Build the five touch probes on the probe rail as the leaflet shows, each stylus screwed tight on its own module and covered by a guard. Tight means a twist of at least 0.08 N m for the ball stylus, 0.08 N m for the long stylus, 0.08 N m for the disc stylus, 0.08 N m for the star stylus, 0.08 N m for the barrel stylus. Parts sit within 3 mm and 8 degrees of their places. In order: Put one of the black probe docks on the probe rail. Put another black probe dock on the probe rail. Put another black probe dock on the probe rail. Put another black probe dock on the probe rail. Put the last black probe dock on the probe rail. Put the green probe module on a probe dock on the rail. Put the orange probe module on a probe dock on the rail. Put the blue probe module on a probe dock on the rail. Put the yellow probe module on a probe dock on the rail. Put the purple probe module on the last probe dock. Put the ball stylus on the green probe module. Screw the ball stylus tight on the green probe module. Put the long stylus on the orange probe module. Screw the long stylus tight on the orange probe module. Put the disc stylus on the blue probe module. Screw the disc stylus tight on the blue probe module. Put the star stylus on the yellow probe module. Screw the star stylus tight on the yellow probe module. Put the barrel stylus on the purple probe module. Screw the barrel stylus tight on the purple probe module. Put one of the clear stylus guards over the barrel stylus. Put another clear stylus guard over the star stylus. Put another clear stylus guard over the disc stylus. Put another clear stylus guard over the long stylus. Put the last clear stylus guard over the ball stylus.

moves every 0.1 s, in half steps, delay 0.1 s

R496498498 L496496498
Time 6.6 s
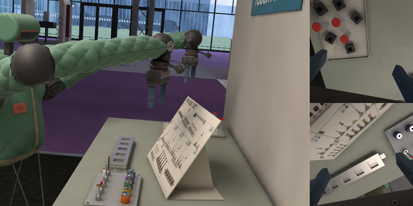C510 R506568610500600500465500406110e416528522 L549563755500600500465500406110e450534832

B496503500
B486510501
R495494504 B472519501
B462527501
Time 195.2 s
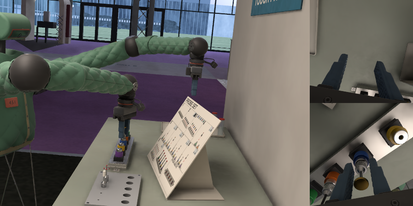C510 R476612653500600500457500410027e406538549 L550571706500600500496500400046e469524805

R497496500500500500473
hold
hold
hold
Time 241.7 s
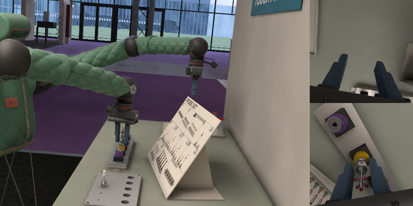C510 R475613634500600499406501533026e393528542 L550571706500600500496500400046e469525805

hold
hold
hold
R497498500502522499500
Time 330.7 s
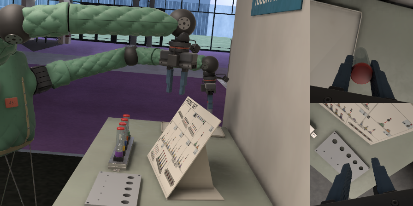C510 R520548565500600500588500452034e391502557 L575591744512599500496500400028e467538820

L402466445e489480506
L398468443e491484505
L400472444e494488502
L401476443e496488498
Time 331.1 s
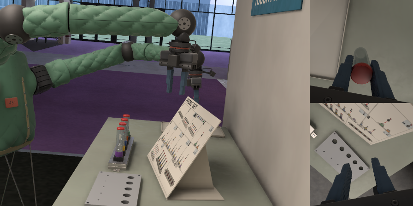C510 R520548565500600500588500452034e392502557 L555585733512599500496500400028e462533825

L401480443e499490496
L397482441e499488493
L401482443e501484489
L397484441
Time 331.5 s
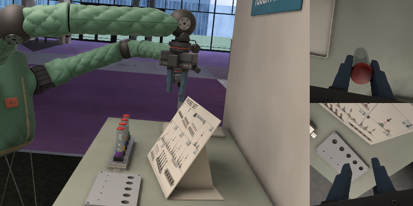C510 R520548565500600500588500452034e392502558 L535582722511599500496500400028e459530828

L401486443
L398488443
L401492443e508480475
L398494443e509476470
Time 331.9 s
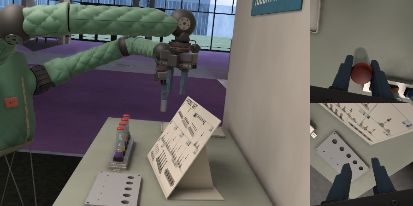C510 R520548565500600500588500452034e392503558 L515579710511599500496500400028e458526827

L398496443e511478468
L398500443e514482463
L400504442e516480459
L404508444e519482457
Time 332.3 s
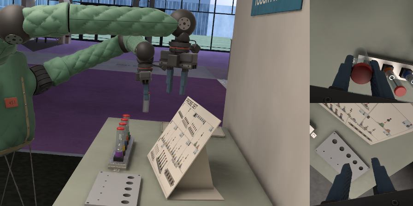C510 R520548565500600500588500452034e392503558 L494580699511599500496500400028e458521823

L417516454e520488458
L433522464e519494462
L459522477
L478516489
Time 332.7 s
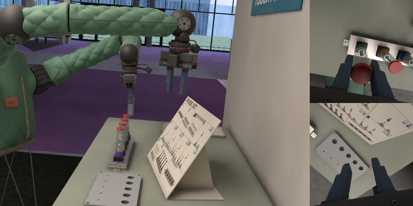C510 R520548565500600500588500452034e392502558 L479584690511599500496501400028e460517816

L492508496
hold
hold
L497496500
L497498500
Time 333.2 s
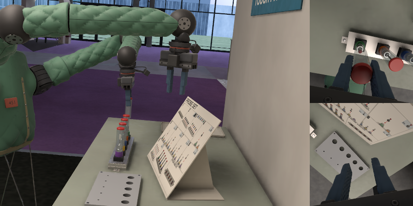C510 R520548565500600500588500452034e392503558 L478586689511599500496500400028e461517815

L497510500
L496524501
L496540501
L497546500
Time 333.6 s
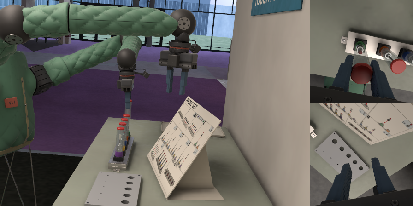C510 R520548565500600500588500452034e392503558 L478589689511599500496500400028e462519815

L497544500e516518488
L497534500
L497524500
L497518500
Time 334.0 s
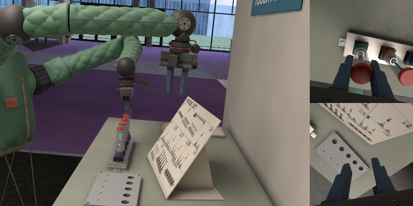C510 R520548565500600500588500452034e392503558 L477598690511599500496500400028e464522814

L497514500
L497512500
hold
hold
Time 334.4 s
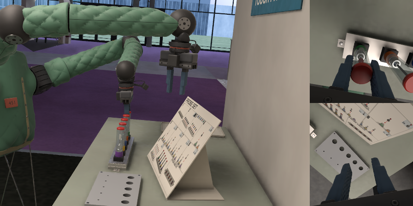C510 R520548565500600500588500452034e392503558 L478601690511599500496500400028e465523814

L497500500500500500514
hold
hold
hold
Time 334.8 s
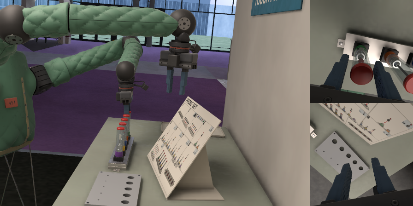C510 R520548565500600500588500452034e392503558 L478602690511599500496500400042e465524814

L497494500
L497484500
L497470500
L495444504500500503500e493484501
L492422509e487478506
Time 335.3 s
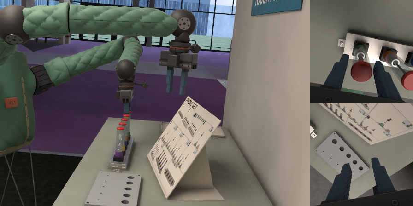C510 R520548565500600500588500452034e392503558 L477599690511599500496500400042e464523814

L483406521500498503500e478476517
L472404535501500504518e472482530
L463414553502500506500e468492543
L455428566501500507500e462502556
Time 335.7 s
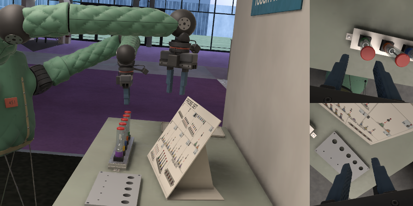C510 R520548565500600500588500452034e392502558 L475582694508600500496500400042e458517820

L450442578
L446456584499500506500
L442468587501500507500
L442482587e455538572
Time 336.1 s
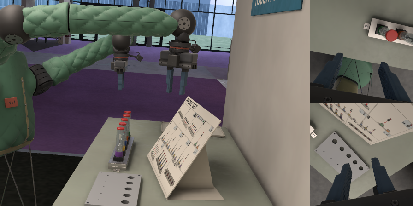C510 R520548565500600500588500452034e392503558 L465570709505600499496499400060e448520835

L449496577502500506500e459538564
L457506562
L470512539
L482512522
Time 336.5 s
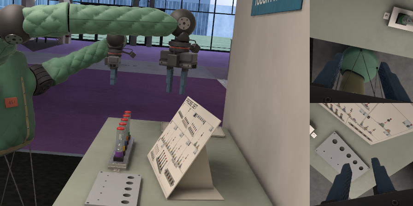C510 R519548565500600500587500452034e392503558 L455568725501600499496499400060e439528850

L492508506501500502500
hold
hold
hold
